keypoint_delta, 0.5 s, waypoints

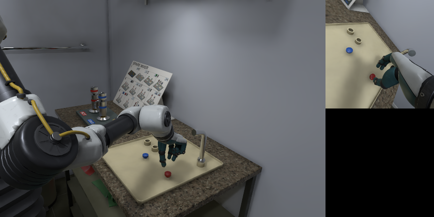R 41 443 671, 1 100 1, 56 -1 83, 33, tips 15 23 125, 24 71 126, 6 71 125, -10 40 66, -22 39 59. Base. Camera 512, 2 36 93, 100 -5 0

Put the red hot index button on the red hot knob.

R502547494501499502495500495t500500500m500500500r500500500l500500500 B500500500
